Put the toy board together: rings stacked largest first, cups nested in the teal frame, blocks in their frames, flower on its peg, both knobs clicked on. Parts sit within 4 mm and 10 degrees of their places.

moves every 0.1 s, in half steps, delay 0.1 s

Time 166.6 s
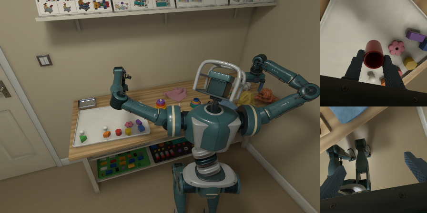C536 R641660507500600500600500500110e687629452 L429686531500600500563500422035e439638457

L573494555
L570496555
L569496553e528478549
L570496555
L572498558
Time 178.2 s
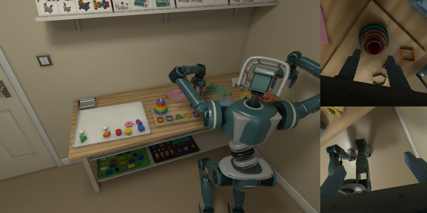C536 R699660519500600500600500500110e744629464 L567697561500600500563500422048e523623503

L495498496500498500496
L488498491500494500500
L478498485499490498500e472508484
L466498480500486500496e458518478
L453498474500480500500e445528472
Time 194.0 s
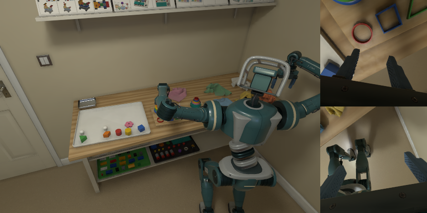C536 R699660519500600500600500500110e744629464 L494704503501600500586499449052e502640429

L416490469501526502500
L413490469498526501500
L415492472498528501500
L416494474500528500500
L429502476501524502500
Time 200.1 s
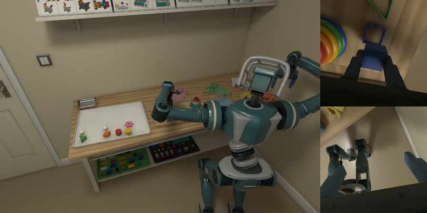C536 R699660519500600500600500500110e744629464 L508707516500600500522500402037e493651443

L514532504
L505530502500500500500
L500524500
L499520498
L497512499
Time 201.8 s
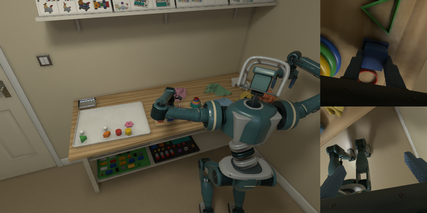C536 R699660519500600500600500500110e744629464 L510720517500600500522500402037e492652445

L500510500
hold
hold
hold
L500500500500500500515
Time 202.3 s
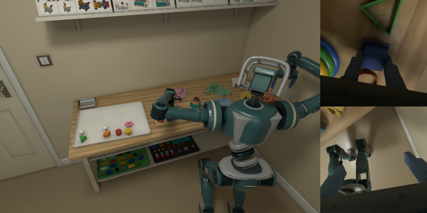C536 R699660519500600500600500500110e744629464 L510721517500600500522500402037e492652445

L500500500500500500513
hold
hold
L500494500
L500486500
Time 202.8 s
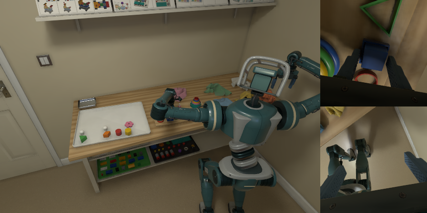C536 R699660519500600500600500500110e744629464 L510721517500600500522500402050e492652445

L500472500e501504493
L498462501
L497456502
L498452504
L499462503
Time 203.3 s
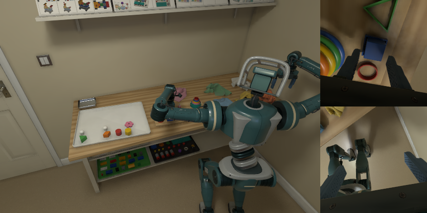C536 R699660519500600500600500500110e744629464 L510711517500600500522500402050e492652444

hold
hold
hold
hold
L493498495500498500506
L481498490
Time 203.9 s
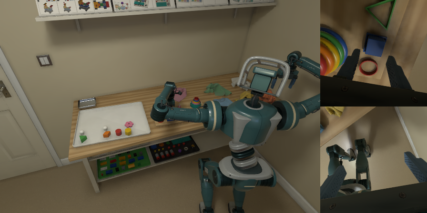C536 R699660519500600500600500500110e744629464 L509709517500600500522500402050e493652444

L468496484500496500500
L459496480500494500500
L447494475500490500500
L438494471500490500500
L429492469500488500500
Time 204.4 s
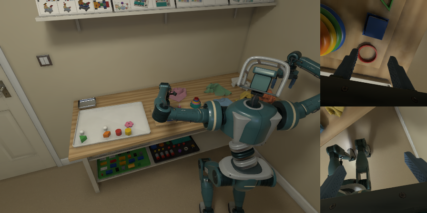C536 R699660519500600500600500500110e744629464 L497708511500600500528500404056e496648436

L423490465500488500500
L419490463500488500500
L420492460501488502500
L420492460499486503500
L419492463498486501500
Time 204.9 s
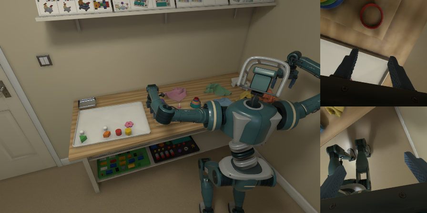C536 R699660519500600500600500500110e744629464 L476705501500600501539501408056e500645429

L420492465500488500500e498506497
L421492466500488500500
L423490470498488501500
L422490473498488501500
L421492471501488502500
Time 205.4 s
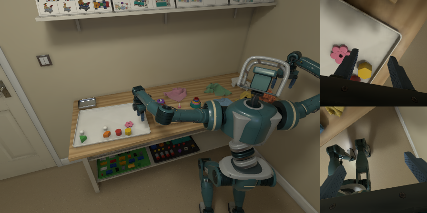C536 R699660519500600500600500500110e744629464 L455703492501600500550500413056e499646431

L419494466501486502500
L426504466498486501500
L437518469498488501500
L458534478
L476542486
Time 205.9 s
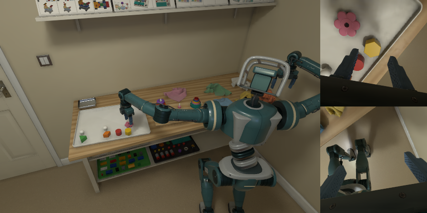C536 R699660519500600500600500500110e744629464 L438706483501600500558500419056e495650436

L492538493
L498526497
L502514499
L500504500
L500500500
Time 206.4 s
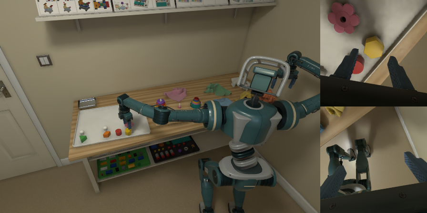C536 R699660519500600500600500500110e744629464 L437712482500600500558500419056e495651436

hold
L500502500
L500506500
L500514500
L500526500
L499532498
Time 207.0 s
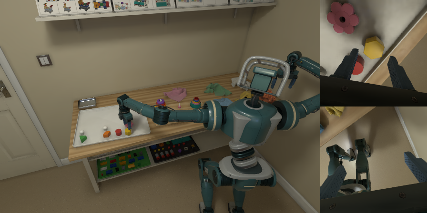C536 R699660519500600500600500500110e744629464 L437714482500600500558500419056e495652436

L499534498500502500500
L499532498
L499526498e496514498
L499520498
L500516500
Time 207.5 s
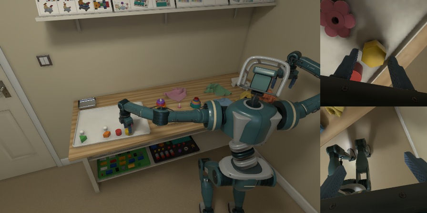C536 R699660519500600500600500500110e744629464 L436722482500600500558500418056e494654436

L500514500
L498508501
hold
L500500500
L500500500500500500496
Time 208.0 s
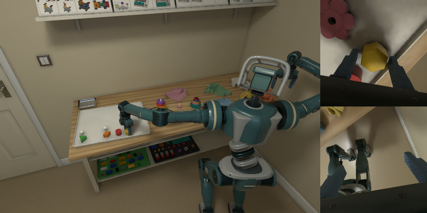C536 R699660519500600500600500500110e744629464 L436725482500600500558500418056e494655436

hold
L500500500500500500496
hold
L500500500500500500496
hold
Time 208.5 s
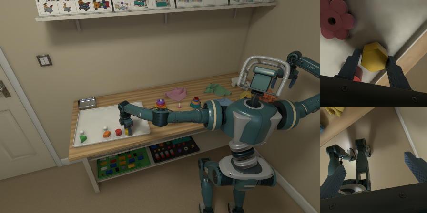C536 R699660519500600500600500500110e744629464 L436725482500600500558500418045e494655436

L500500500500500500496
hold
L500500500500500500496
hold
L500500500500500500496
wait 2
L500490500500500500505
L499480498
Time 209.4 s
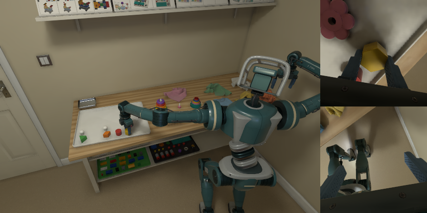C536 R699660519500600500600500500110e744629464 L436724482500600500557500418041e494655436

L499466498
L501456502
L509444504
L522440506
L548450516500498500500
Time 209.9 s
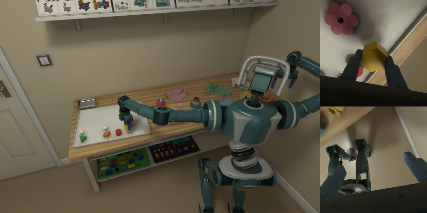C536 R699660519500600500600500500110e744629464 L438711483500600500558500418041e496651434

L572468526500496500500
L581486530
L584496531502496499500
L584502531e512492481
L584504531501498497500
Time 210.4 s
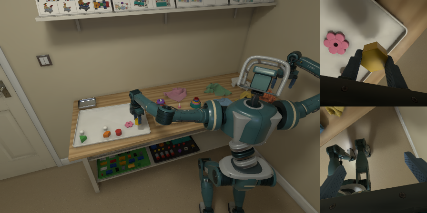C536 R699660519500600500600500500110e744629464 L459707490499600500560501420041e500645428

L585502532501498497500
L588500533499496498500
L588496533500496500500
L586496534
L581498534502498499500
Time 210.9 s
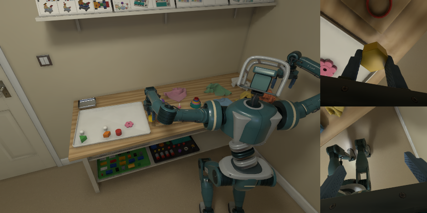C536 R699660519500600500600500500110e744629464 L482707499499600500562501422041e502643428

L581500534501496497500
L582498532e487508521
L583496529500498500500
L585496532500498500500
L585496532499496498500
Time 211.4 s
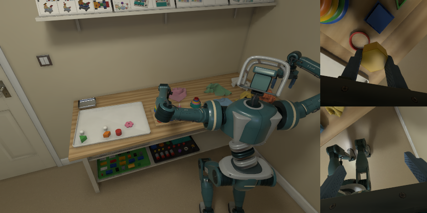C536 R699660519500600500600500500110e744629464 L504706508499600500564501423041e498644434

L586498534
L585500532502496499500
L587500531
L583498529
L566498523499498498500
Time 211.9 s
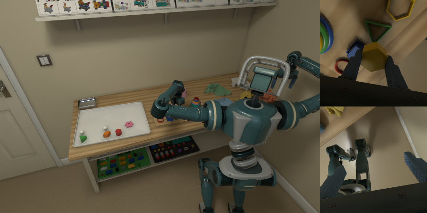C536 R699660519500600500600500500110e744629464 L527706517499600500566501425041e491652451

L547498517
L538498515500498500500
L537500513500498500500
L541504516e511638600
L550506520500498500500e522590596
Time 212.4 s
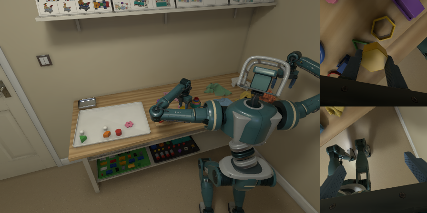C536 R699660519500600500600500500110e744629464 L538706521501600500568500426041e489679472

L550512520501498502500e520534572
L537526513e509506532
L517534506
L505532502e494490485
L501528502
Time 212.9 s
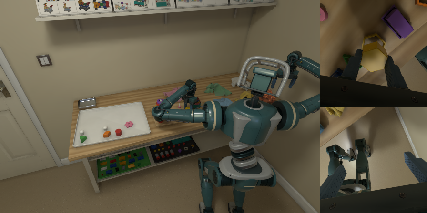C536 R699660519500600500600500500110e744629464 L546712524500600500568500427041e491683480

L501526502
L501522502
hold
hold
hold
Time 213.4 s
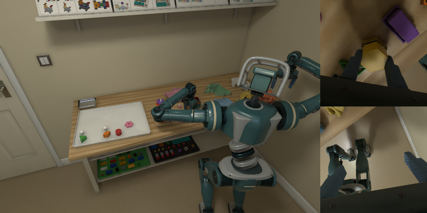C536 R699660519500600500600500500110e744629464 L546716525500600500568500427041e491683479

L497504499
L497508499
L496510498
L499510498
L499512498
L500514500
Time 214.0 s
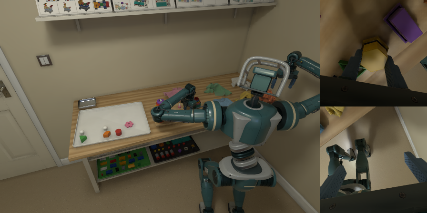C536 R699660519500600500600500500110e744629464 L546719524500600500568500427041e490682477

L500512500
L500510500
L500506500
hold
hold
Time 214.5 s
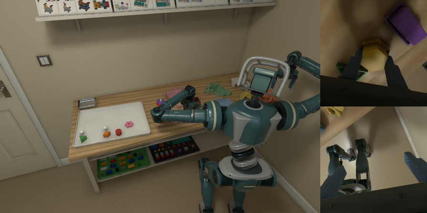C536 R699660519500600500600500500110e744629464 L546721524500600500568500427041e490682476

hold
L500500500500500500515
L500500500500500500513
hold
hold
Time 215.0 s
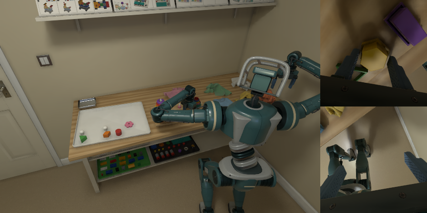C536 R699660519500600500600500500110e744629464 L546721524500600500568500427054e490683476

L500496500
L499486498
L499474498
L501462497
L502454499
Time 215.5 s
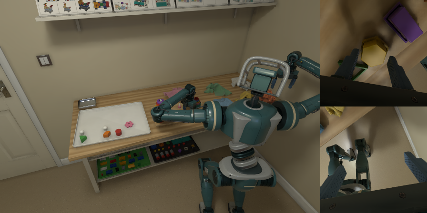C536 R699660519500600500600500500110e744629464 L546716524500600500568500427054e490682478

L500452500e506496519
L500462500
L500482500
hold
hold
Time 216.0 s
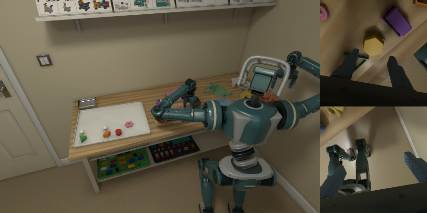C536 R699660519500600500600500500110e744629464 L546708524500600500568500427054e491682481

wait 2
B499503500
B498508500
B498512500
B497516500
B496519500
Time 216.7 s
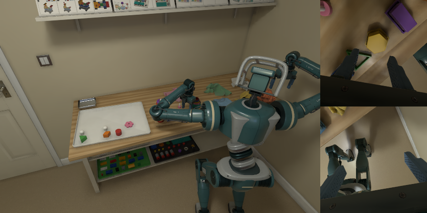C536 R694660518500600500600500500110e740629463 L541709523500600500568500427054e486682480

B495523500
B495526499
B494529499
B493532500
B493534500
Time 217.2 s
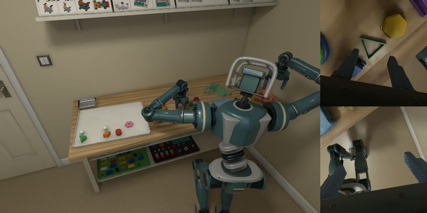C536 R680660515500600500600500499110e725629460 L527708520500600500568500427054e472682477

B493536500
B492537499
B492538499
B492538499
B492539500
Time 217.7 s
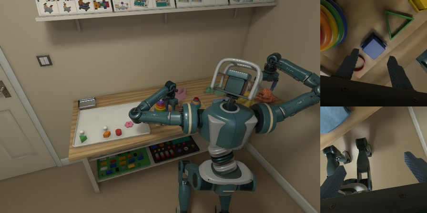C536 R660660510500600500600500499110e705629456 L507708516500600500568500427054e452682473

B491539500
B492538500
B492537499
B493536499
B493533500
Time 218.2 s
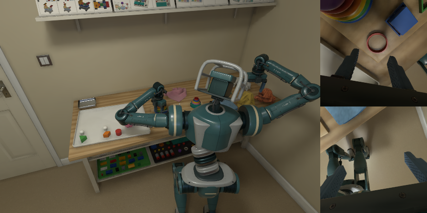C536 R640660506500600500600500499110e685629451 L487709512500600500568500427054e432682469

B494531500
B494528500
B495525500
B495521500
B496518499
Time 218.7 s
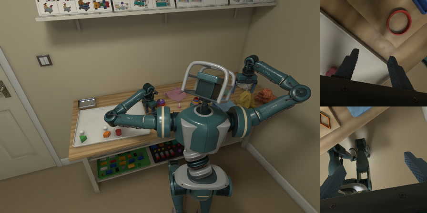C536 R626660503500600500600500499110e671629448 L472709509500600500568500427054e418682467

B497515499
B498511500
B499506500
hold
hold
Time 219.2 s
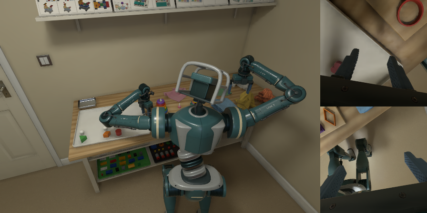C536 R621660502500600500600500499110e666629447 L468709509500600500568500426054e413682466

hold
hold
L497500499500500500496
L491500496500498500500
L483498491500496500500
L472498486500494500500
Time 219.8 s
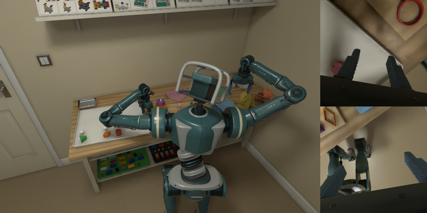C536 R621660502500600500600500499110e666629447 L466709508500600500568500427050e412680463

L460498481500490500500
L448498472500488500500
L440498467500486500500
L431498463500484500500
L422500464500482500500
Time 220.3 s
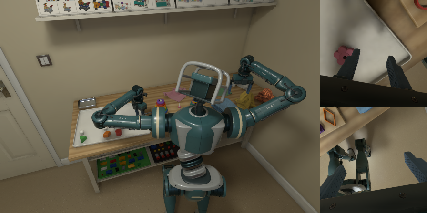C536 R621660502500600500600500499110e666629447 L454708501500600500576500434050e411658438

L418496464500482500500
L420496465500482500500
L422496464500482500500e531474429
L422496464500482500500
L422496464500482500500
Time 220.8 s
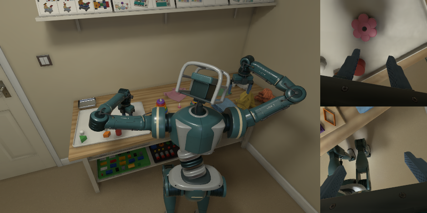C536 R621661502500600500600500499110e666629447 L432708491500600500585500448050e420646416

L423494461501480502500
L424492460499482503500
L427492461498482501500
L433498467500482500500
L440508472500486500500
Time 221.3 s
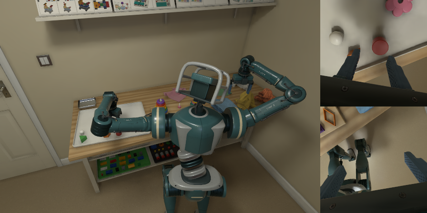C536 R621660502500600500600500499110e666629447 L412706481500600500593500464050e426643407

L449520476498492501500
L459528480
L472526486
L482518492
L492510498501500502500
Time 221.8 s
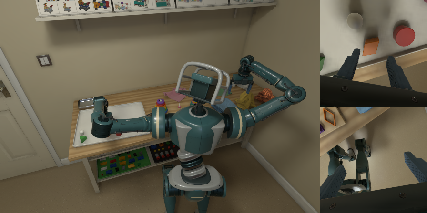C536 R621660502500600500600500499110e666629447 L402711475500600500595500468050e426644406

hold
hold
hold
L500506500
L500516500
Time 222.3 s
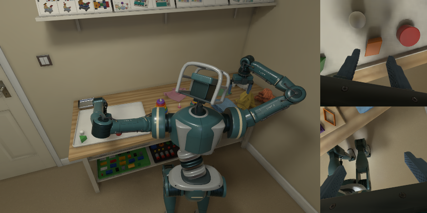C536 R621660502500600500600500499110e666629447 L401713475499600500595501469050e426644406

L498526501
L499530503
L498532501
L500532500
L500526500e494512501
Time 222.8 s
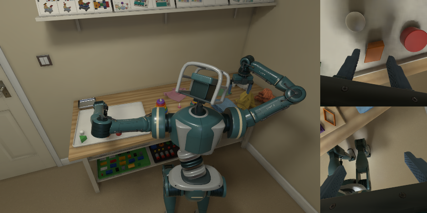C536 R621660502500600500600500499110e666629447 L401720475500600500595501469050e425646407

L500520500
L500516500
L501514502
hold
hold
